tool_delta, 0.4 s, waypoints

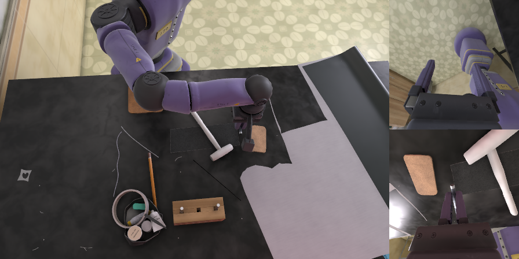R 160 691 320, 0 100 0, -100 0 -4, 6. L 277 528 692, 0 100 0, -64 0 -77, 68. Camera 728, 5 92 40, 100 -5 0

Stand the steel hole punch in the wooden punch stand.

R524519448502539498494 L500500500
